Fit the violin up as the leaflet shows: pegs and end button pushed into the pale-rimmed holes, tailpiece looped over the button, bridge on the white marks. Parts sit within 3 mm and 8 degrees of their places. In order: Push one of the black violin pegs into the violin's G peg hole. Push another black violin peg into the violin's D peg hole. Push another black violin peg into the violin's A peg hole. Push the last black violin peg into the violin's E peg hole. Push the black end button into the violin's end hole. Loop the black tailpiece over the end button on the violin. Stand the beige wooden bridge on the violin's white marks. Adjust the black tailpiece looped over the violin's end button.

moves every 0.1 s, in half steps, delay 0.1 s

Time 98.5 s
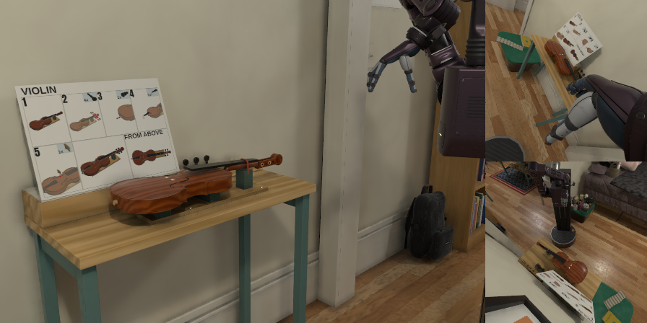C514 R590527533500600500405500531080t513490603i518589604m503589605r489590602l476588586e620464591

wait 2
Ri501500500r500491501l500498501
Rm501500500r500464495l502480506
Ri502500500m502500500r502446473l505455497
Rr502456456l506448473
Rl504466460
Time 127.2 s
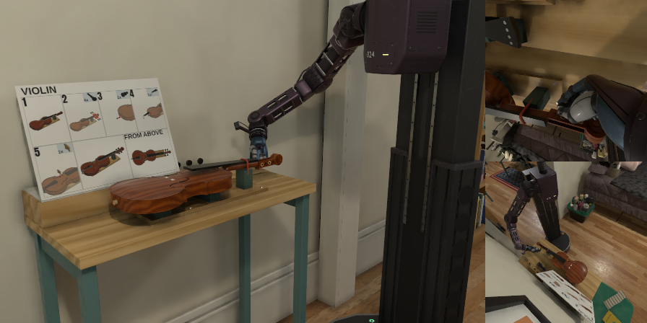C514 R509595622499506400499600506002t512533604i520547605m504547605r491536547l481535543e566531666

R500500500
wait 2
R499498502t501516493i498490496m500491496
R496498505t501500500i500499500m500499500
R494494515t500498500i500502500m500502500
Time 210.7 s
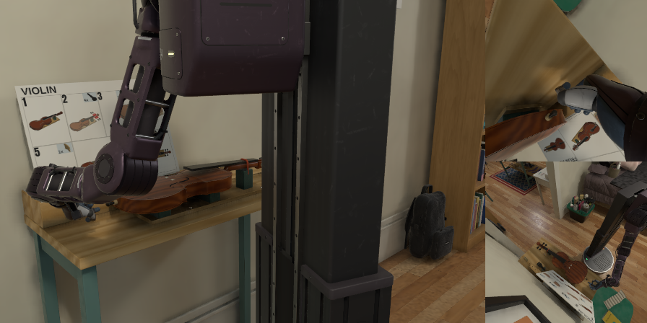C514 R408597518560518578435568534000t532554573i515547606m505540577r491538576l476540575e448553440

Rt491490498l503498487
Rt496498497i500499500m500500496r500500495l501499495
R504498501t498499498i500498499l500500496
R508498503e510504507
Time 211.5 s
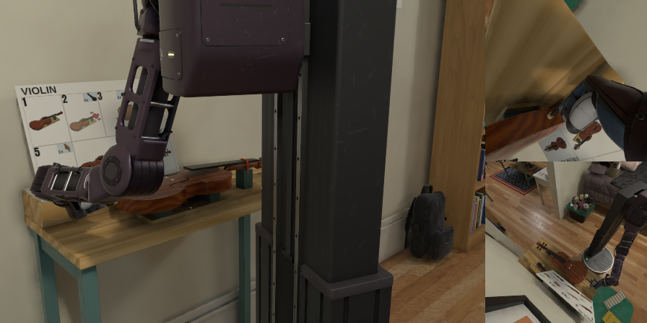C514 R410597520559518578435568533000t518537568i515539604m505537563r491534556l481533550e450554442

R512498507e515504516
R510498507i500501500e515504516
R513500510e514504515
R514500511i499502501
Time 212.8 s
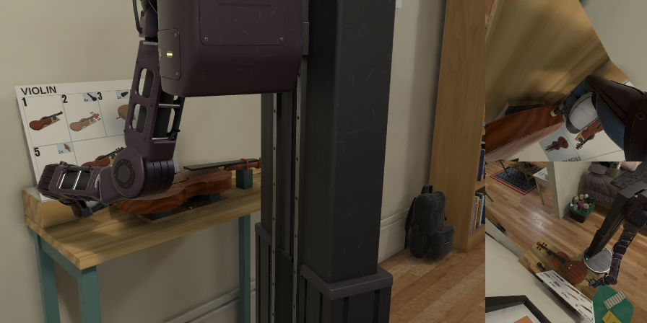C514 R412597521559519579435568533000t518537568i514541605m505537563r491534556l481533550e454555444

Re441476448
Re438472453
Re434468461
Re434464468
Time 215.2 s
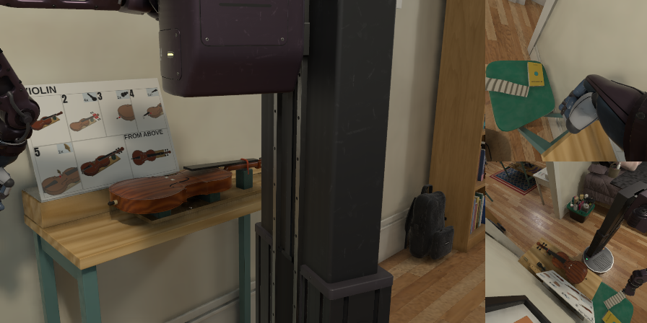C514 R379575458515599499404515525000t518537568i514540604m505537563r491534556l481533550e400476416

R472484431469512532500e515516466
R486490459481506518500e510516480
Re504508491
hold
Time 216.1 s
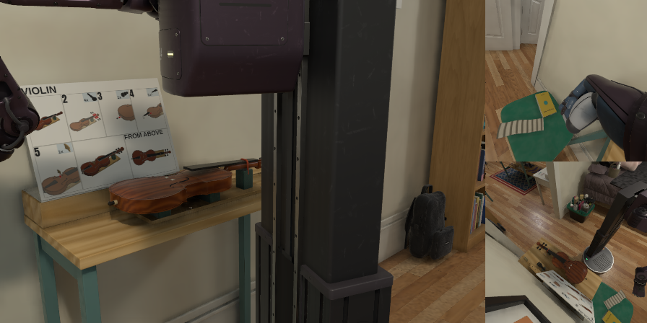C514 R372572443492597476405500532000t518537568i515539604m505537563r491534556l481533550e403477410

Rt496468536i502541502m499524537l501500500
Rt496457526i505539498m501544535
Rt497462510m502546521
Rt498478500i502513497m500532506
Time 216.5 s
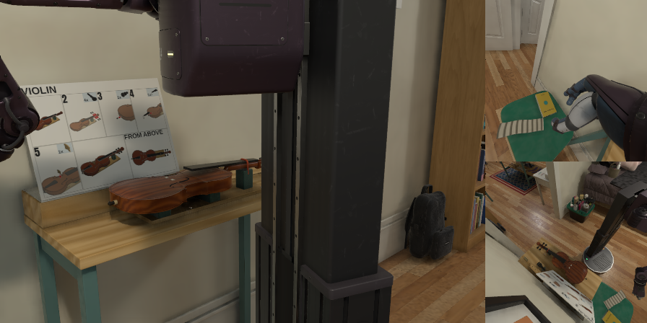C514 R372572443492597476405500532055t514504605i517580607m505566603r491534556l482533550e403477410

Ri502507498m500516500
Rt500497499
hold
B499499499
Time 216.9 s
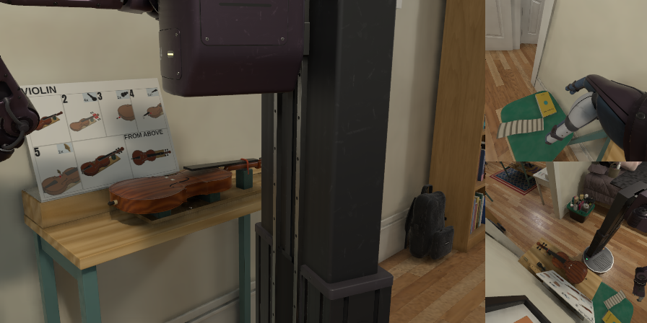C514 R372572443492597476405500532080t513490603i520588605m505590605r491534556l482532550e403477410

B496496496
B491490490
B484483483
B477477477
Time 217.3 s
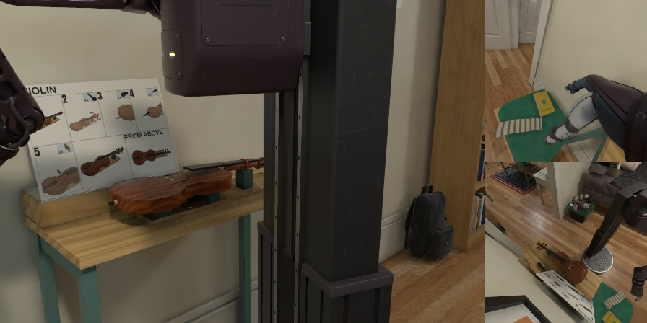C514 R374572448491597476406500534080t513490603i520589604m505590605r491534556l482532550e404477414

B471471471
B466466465
B462462460
B457457456
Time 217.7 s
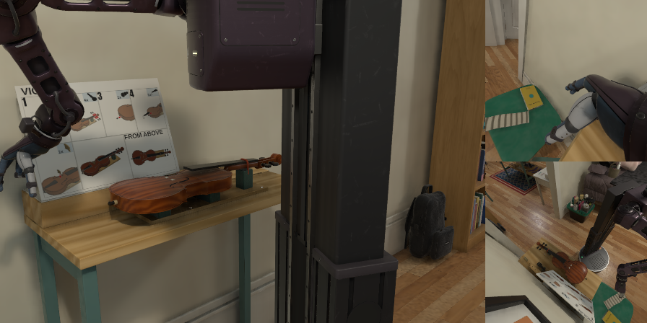C514 R385572476489597477409500542080t513490603i520589604m505590605r491534556l482532550e410477436

B453454453
B450451449
B448450447
B447449446
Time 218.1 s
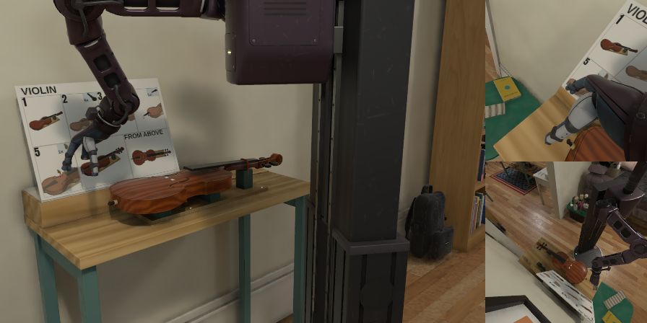C514 R406572517486597479416500554080t513490603i520589604m505590605r491534556l482532550e425477472

B447449447
B447449447
B448450448
B451452450
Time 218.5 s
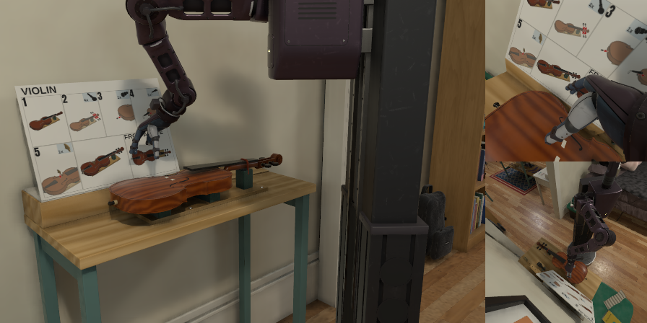C514 R436572557483597481425500566080t513490603i520589604m505590605r491534556l482532550e448477510

B455456454
B458459457
B463463462
B468468467
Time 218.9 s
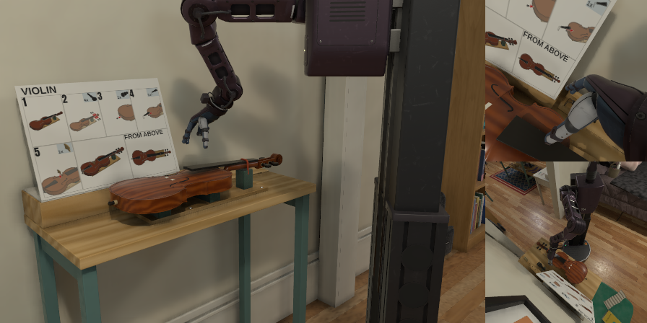C514 R466572588481597483435500576080t513490603i520589604m505590605r491534556l482532550e473477540

B473473472
B480479479
B487486486
B492492492
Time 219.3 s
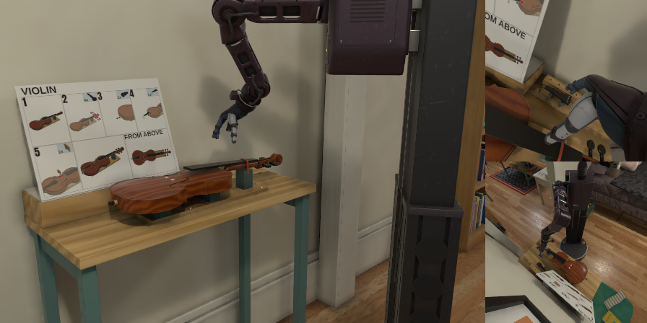C514 R486571603479597485440500580080t513490603i520589604m505590605r491534556l482532550e490477557

hold
hold
hold
hold
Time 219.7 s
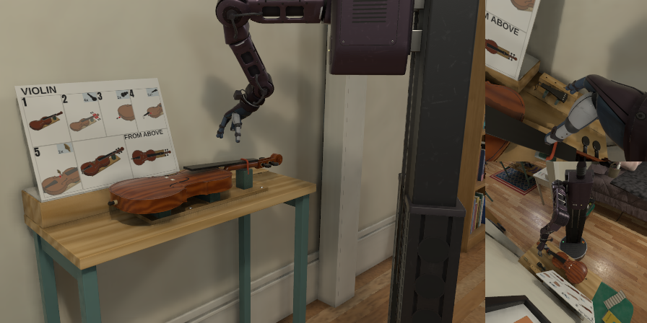C514 R487571605479597485441500581080t513490603i520589604m505590605r491534556l482532550e493477560

hold
hold
hold
hold
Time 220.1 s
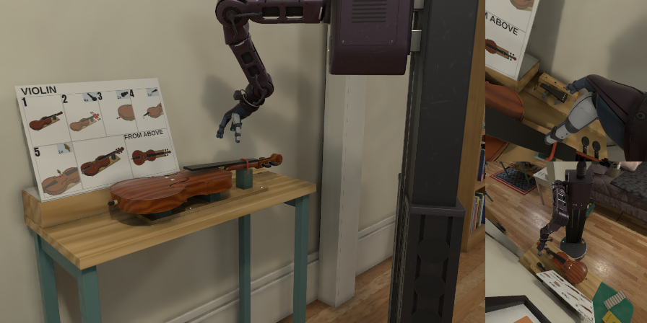C514 R487572605479597485441500581080t513490603i520589604m505590605r491534556l482532550e493477560

R491506506t500509501i500495501m500494500
R478514519t500517501i500488501m500488500
R460528537i500487500m500488500
R443540552t500513500i500489500m500488500
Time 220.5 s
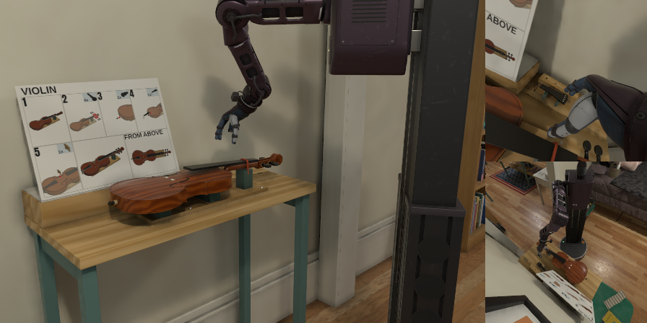C514 R485573607479597485441500581067t513501604i520580606m505582605r491534556l482532550e494478561

R434548561500498500500i500489500m500488500e512540554
R432552561t500507500i500495500m500489500
R443556552i500496500m500495500e516566539
R456556539t500502500i500500499m500499500r500500499e515576516
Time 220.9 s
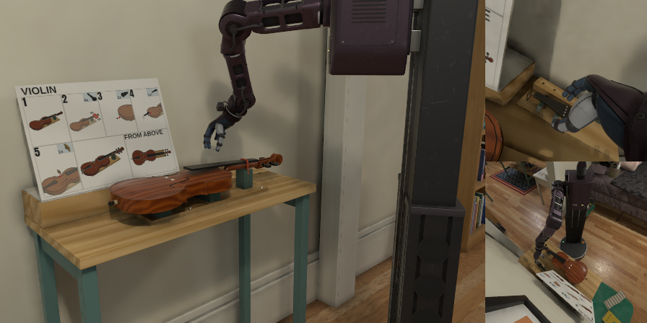C514 R472583619480597484440501580044t513512604i520569605m505568605r491534556l482532550e495485570

R472546524t500506500i500497500m500499500r500500498l500500499e513568502
R483532512t500501500m500498500r500500499l501500500e510550503
R495516504t500503500m500497500e506528499
R500506500t500498500m500499500r500500501
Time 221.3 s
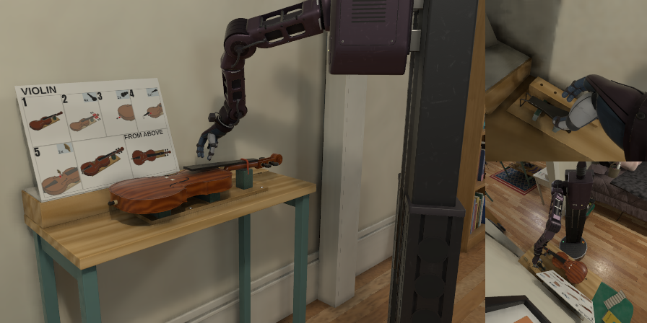C514 R467591623480597484440501580038t513515604i520566605m505566605r491534555l482532550e498497572

hold
hold
hold
R498508496
R496520495e505528496
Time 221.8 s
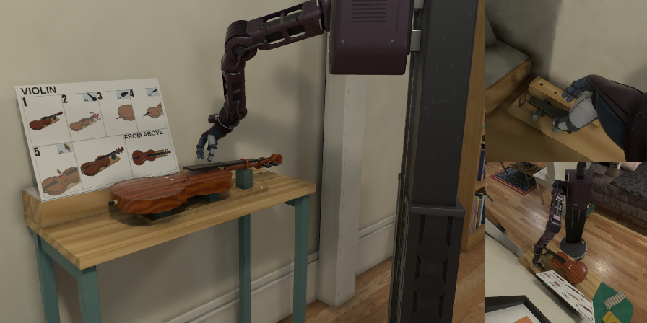C514 R467592624480597485440500580039t513514604i520566605m505566605r491534556l482532550e498498572

R492534494e510544490
R492538494502498501500
R493532492
R498522493
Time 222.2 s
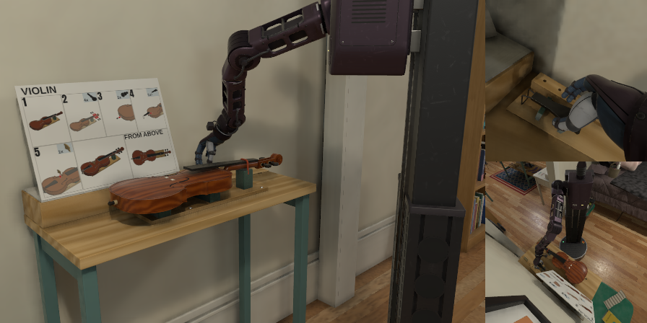C514 R465599623479597485440500580039t513514604i520566605m505566605r491534556l482532550e500506571

hold
R500502497
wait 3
Rt500505500i500495500m500495500
hold
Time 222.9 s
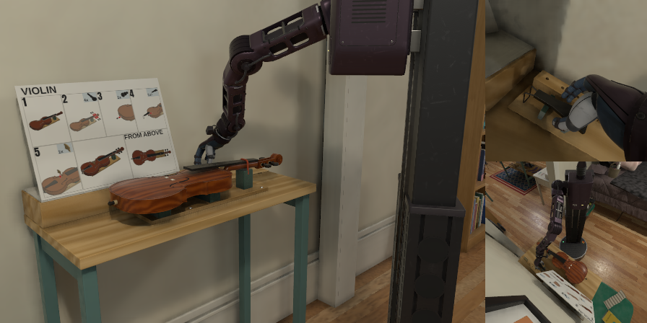C514 R465600623479597485440500580039t513514604i520566605m505566605r491534556l482532550e501508571

Ri500495500m500495500
Rt500504500i500495500m500495500
Rt500504500i500495500m500495500
Rt500501500i500495500m500497500
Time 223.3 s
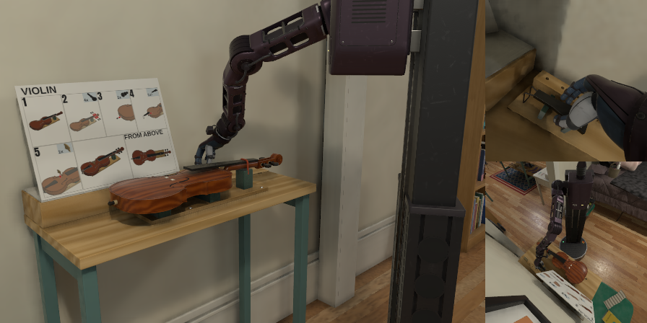C514 R465600623479597485440500580029t513518604i520560605m505560605r491534556l482532550e501508571

Rt500499500i500494500m500501500e502508494
Rt500510498i500496499m500495498r500500499l500500499e504524475
Rt502521494i499492497m500490496r500500497l500500498e507540460
R501498498t503529490i498489496m500487495e514548455
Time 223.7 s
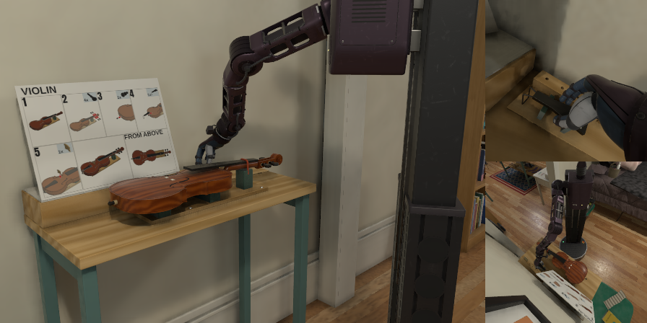C514 R465600623479597485440500580027t513518605i520556606m505559605r491534556l482532550e501509569

Rl501500498e518552459
Ri498487496m499487495r500500498l501501498e524554461
Ri499487496r500500498e528556466
Rr500500498l500500498e533556470
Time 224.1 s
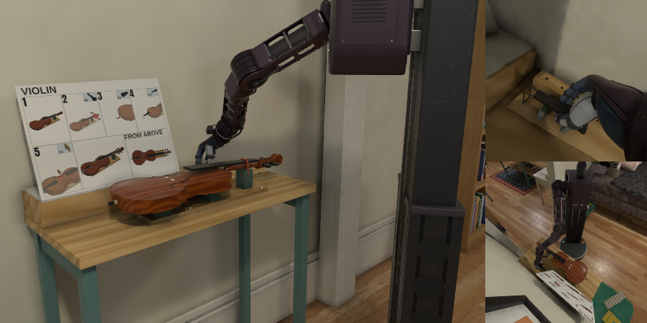C514 R465600623480597485440500580024t513521604i519556605m506558605r491533553l483533547e504518561

Re538556476
Rr500500498l500500498e542556481
Re546554489
Re548552496
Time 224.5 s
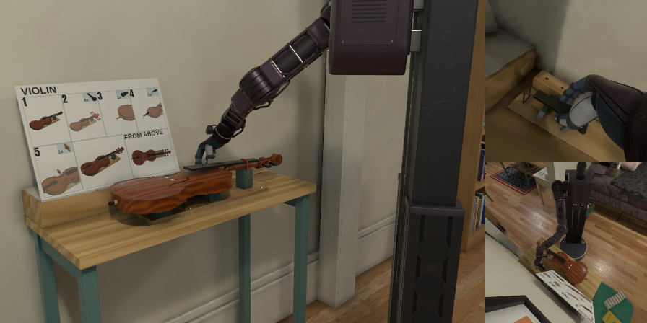C514 R465600623480597485440500580023t513521604i520556605m505558605r492533551l482533545e511529557

Rr500501498l500501499e552550501
Re554548508
R500498497e555546514
Re557542520
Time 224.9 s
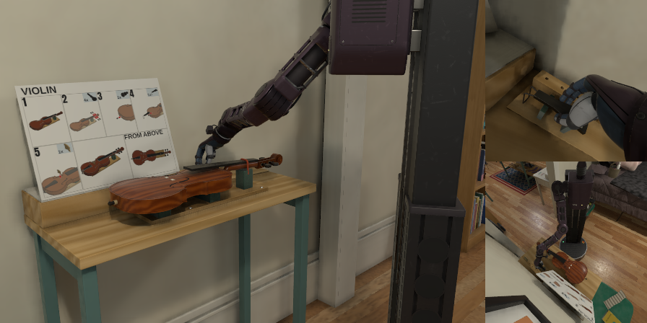C514 R465600623480597485440500580023t513521604i520556605m505558605r492534548l482534544e520538556

Rr500501499l500501499e558538526
Re559532534
Re557526540
Re558522546
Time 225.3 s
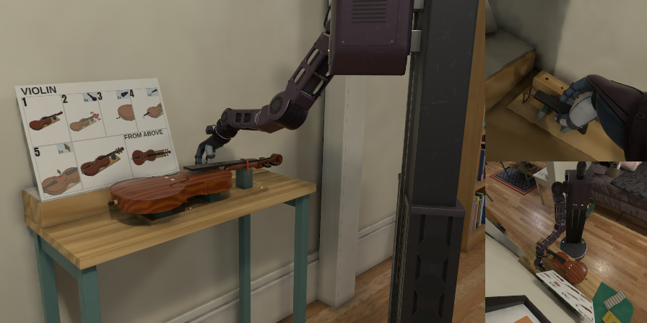C514 R465600623480597485440500580023t513521604i520556605m505558605r492535547l482535543e533546563

R502498497e551516546
R501492496e538510533
R500482497e523504520
R501468498e519504514
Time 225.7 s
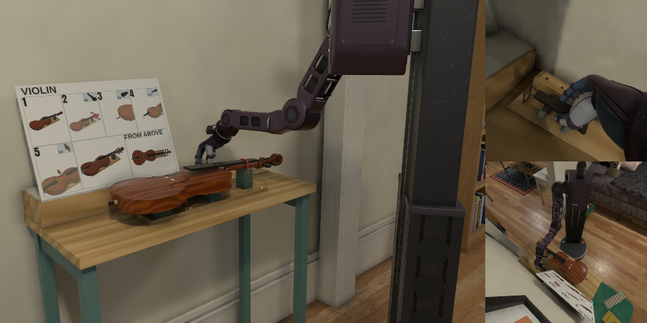C514 R465600622480597485440500580023t513521604i520556605m505558605r492535547l482535543e541549569

R504452495e524504515
R513436490e529508512
R521424478e534512505
R533416460e549516504
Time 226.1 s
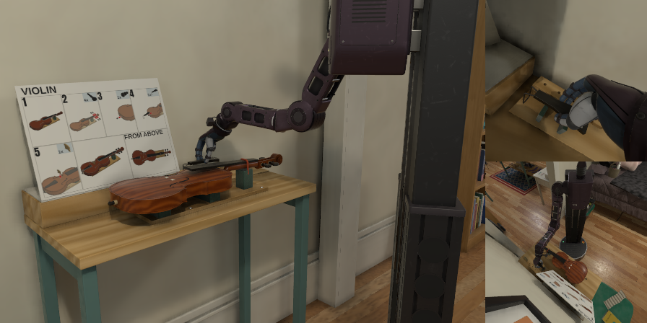C514 R466592622479597485440499580023t513521604i520556605m505558605r492535547l482535543e544550571

R536416439e561514516
R527426415498498499500e558508519
R507444398500496497500e532506507
R477464388500492497500e500500500
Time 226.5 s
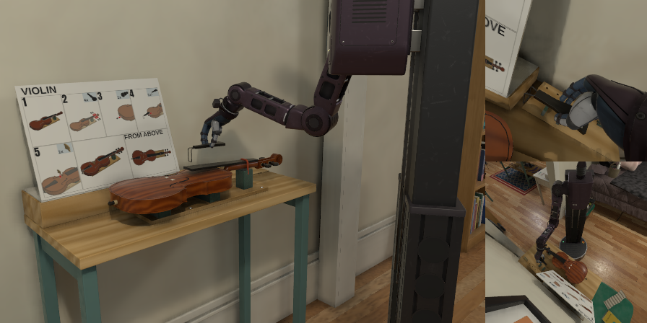C514 R471577612479597485440499580023t513521604i520556605m505558605r492535547l482535543e554552572

R449478382502490497500e475494504
R431488383502488497500e451488498
R422496384502490497500e432490464
R417498385501494496500e420488443
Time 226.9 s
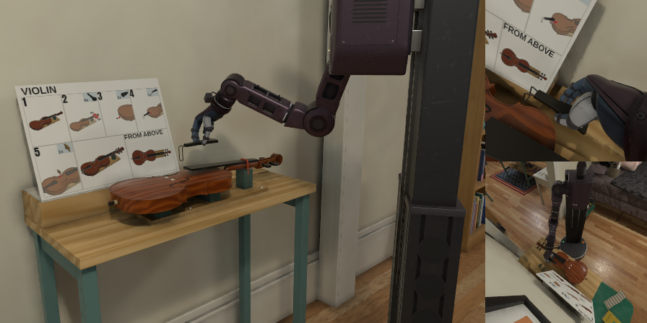C514 R462572588482597486435499576023t513521604i520556605m505558605r492535547l482535543e548551570

R413500387e418482436
R410502390502498497500
R411504393e419466444
R413504392e417454467
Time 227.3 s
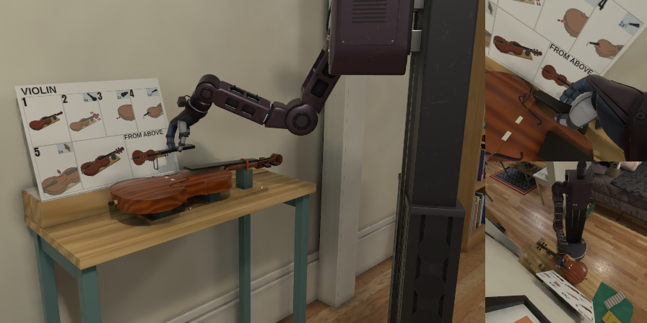C514 R446572567485598486433500574023t513521604i520556605m505558605r492535547l482535543e532546558

R421504393503500500500e416444485
R430504397e417438487
R440504400501500498500e424434475
R450508407501500498500e432436464
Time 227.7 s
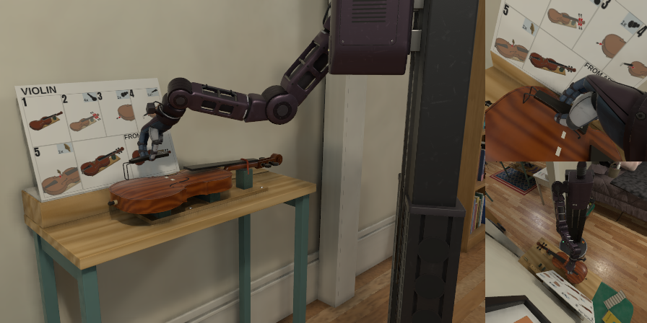C514 R431573547486598488433500574023t513521604i520556605m505558605r492535547l482535543e517535554

R460512417e442438457
R476524439e460454463
R489528462e476468472
R499530482e489484484
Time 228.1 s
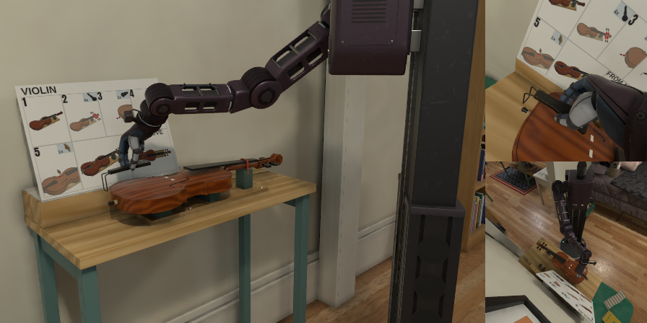C514 R424577533487599489433500574023t513521604i520556605m505558605r492535547l482535543e508526547

R502520491e493492492
R502512497
hold
hold
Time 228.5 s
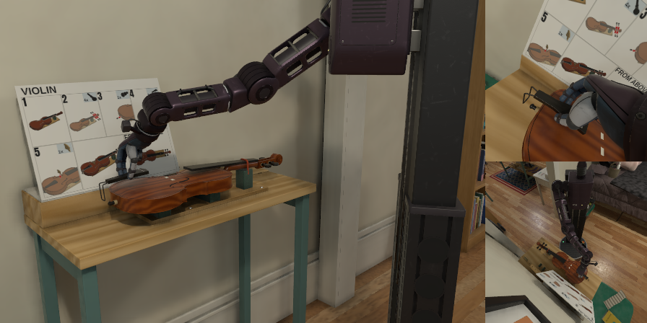C514 R424581532487598488433500574023t513521604i520556605m505558605r492535547l482535543e508525546

hold
R503504500
R503510500503500500500
R504518501
R504520501504500501500e495494496
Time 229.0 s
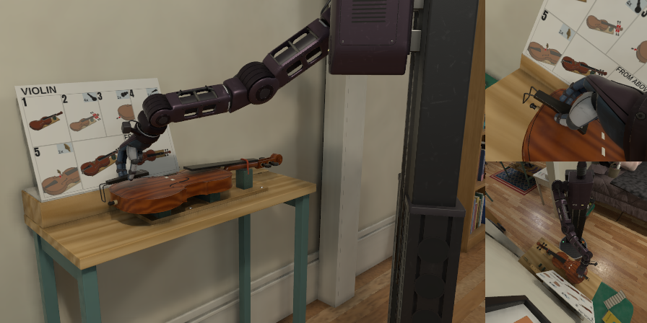C514 R424582532487599489433500574023t513521604i520556605m505558605r492535547l482535543e508525546

R506522502e496494499
R503518502e496494499
R504512501e497498500
R506506502t503525491i498486495r500501499
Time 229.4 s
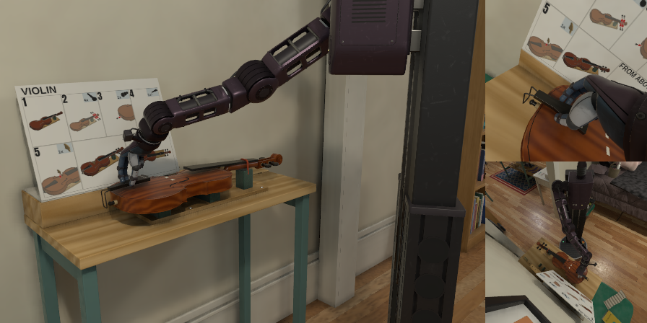C514 R425586533487599491433498574023t513521604i520556605m505558605r492535547l482535543e507524545

R508500506
R511500508
R514500511e507510530
R516500512e506508535
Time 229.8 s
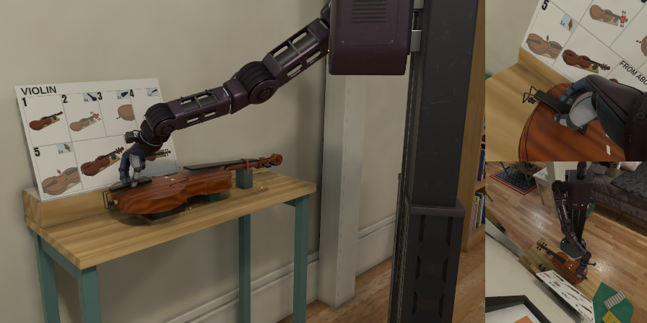C514 R426586533487599491433498574023t513521604i520556605m505558605r492536547l482535543e508525547

R516498509499500502500e506508535
R512500507496500502500e508510533
R511502506494500505500e509510532
R508504506492500507500e510510530
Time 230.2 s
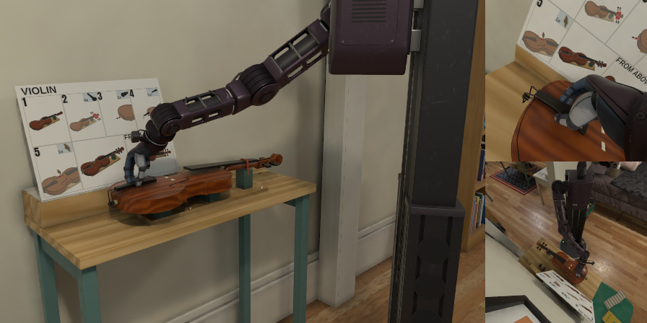C514 R428587536485598489433498574023t513521604i520556605m505558605r492536547l482535543e509527555

R508504503494500508500e510510523
R504506501495500506500
hold
R503506500497500500500
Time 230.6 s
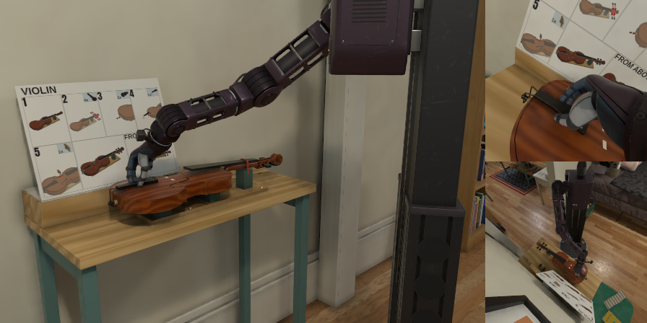C514 R429587536481597486433498574023t514520604i520556605m505557604r492536547l482535543e511528558

hold
hold
hold
Rt501514497i499493499m500494499
Rt500501500i500499500m500499500
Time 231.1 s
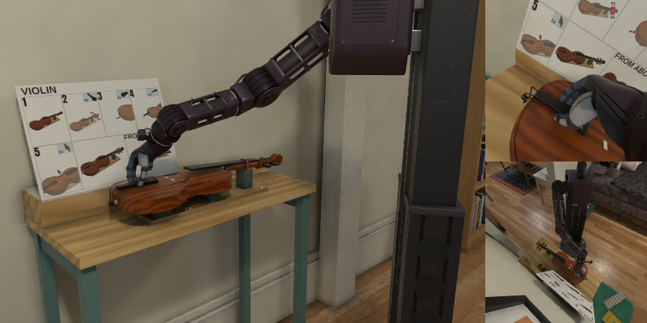C514 R429587536480597485433498574023t514520604i520556605m505557604r492536547l482535543e511529559

Rt500498500i500502500m500502500
Rt500497499i500504499m500504500
Rt500497500i500504500m500505501
Rt500498500i500503500m500504501
